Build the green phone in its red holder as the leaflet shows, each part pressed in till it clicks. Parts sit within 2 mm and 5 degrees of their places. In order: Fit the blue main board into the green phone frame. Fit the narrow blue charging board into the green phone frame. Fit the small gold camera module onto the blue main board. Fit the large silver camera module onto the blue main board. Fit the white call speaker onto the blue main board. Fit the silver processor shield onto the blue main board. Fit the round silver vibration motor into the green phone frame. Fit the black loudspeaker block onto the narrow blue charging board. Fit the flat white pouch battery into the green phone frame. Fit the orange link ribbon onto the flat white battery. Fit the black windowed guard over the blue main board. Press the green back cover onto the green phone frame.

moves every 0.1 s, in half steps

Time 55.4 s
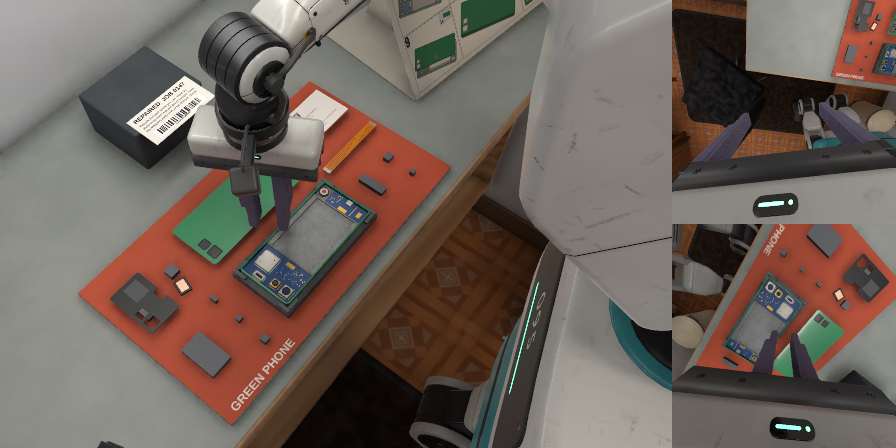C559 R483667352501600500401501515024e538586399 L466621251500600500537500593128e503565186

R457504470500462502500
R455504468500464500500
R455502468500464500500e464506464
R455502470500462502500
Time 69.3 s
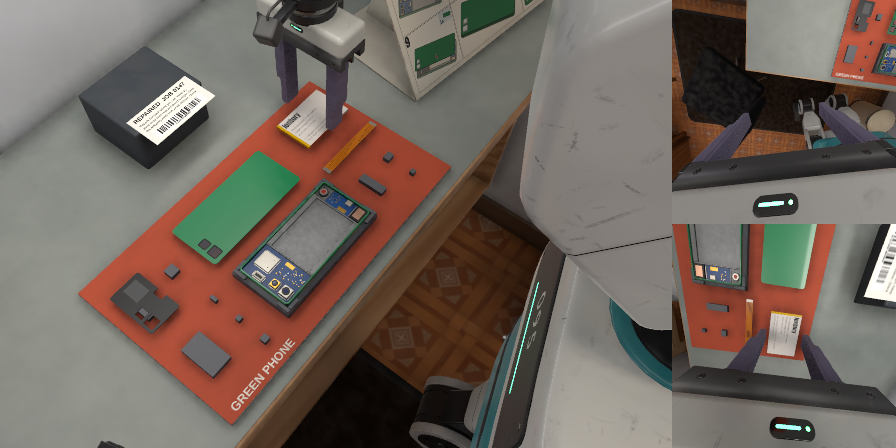C559 R494669398500600500421500562066e567592417 L466621251500600500537500593128e503565186

hold
hold
R500510502
R502520501
R502522501500498500500
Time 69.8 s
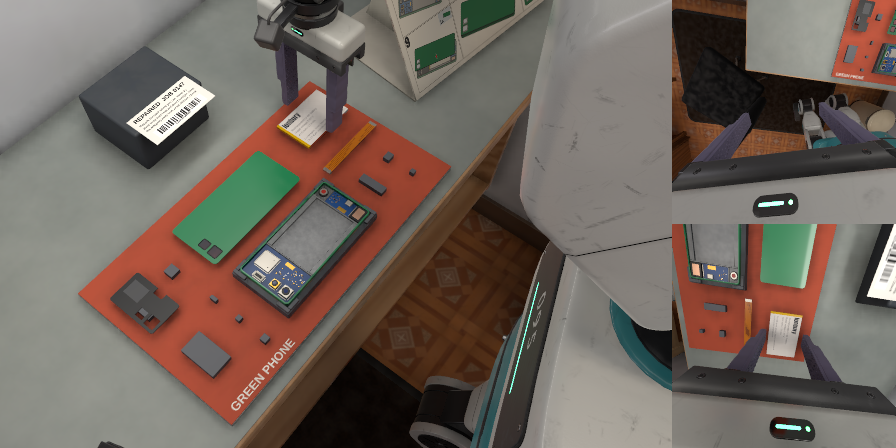C559 R495671398500600500421500561066e567593417 L466621251500600500537500593128e503565186

R502516500
R500508500
R500504500
hold
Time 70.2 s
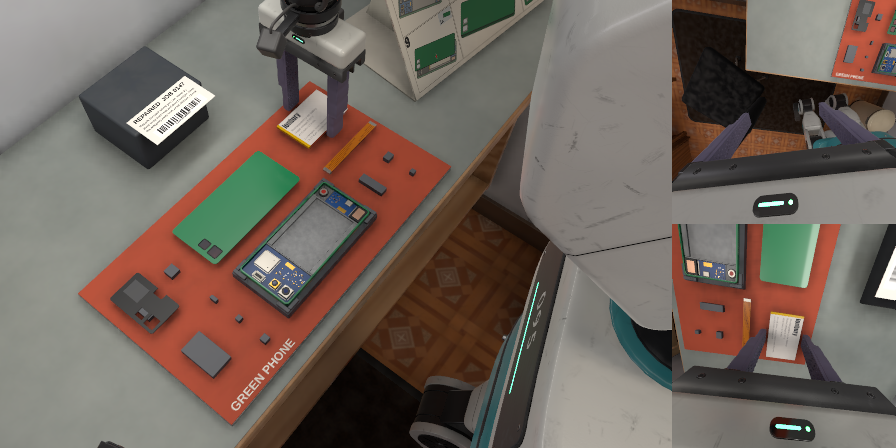C559 R495673398500600500421500561066e567593417 L466621251500600500537500593128e503565186

hold
R500500500500500500479
hold
hold
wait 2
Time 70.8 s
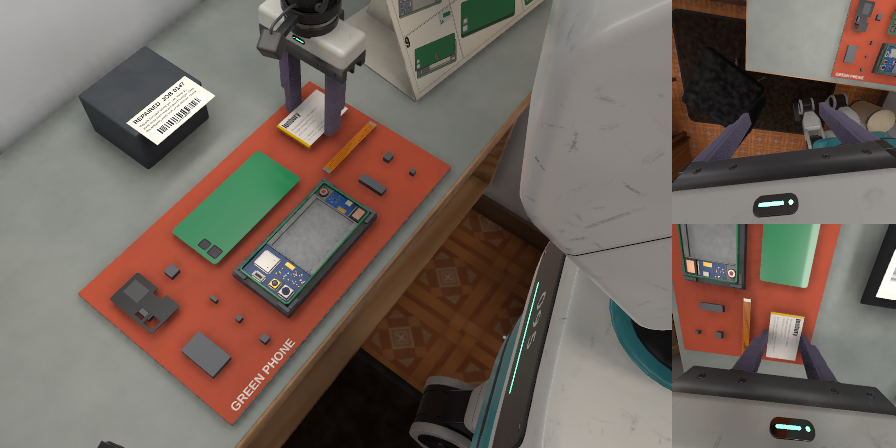C559 R495673398500600500421500561057e567593417 L466621251500600500537500593128e503565186

hold
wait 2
R500478498
R500460492
R502462467502500500500
